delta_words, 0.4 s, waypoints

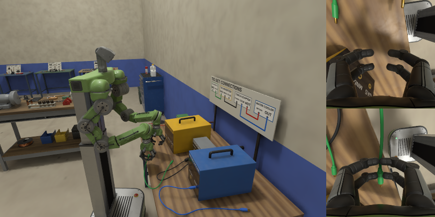R -133 819 1124, 2 100 0, -99 2 13, 0, tips 18 -10 131, 18 5 131, -18 11 129, -18 -13 130. L -68 781 1271, 0 100 0, -98 0 18, 27, tips 19 22 131, 18 -22 130, -18 -22 130, -18 22 130. Base. Camera 877, -1 35 94, 100 2 0

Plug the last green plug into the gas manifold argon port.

R left 46 down 2 near 6 tipleft 1t500521483i500470474m500473479r500529478 L right 70 down 20 near 90 tipnear 1i500500500m500500500r500500500 B500501500
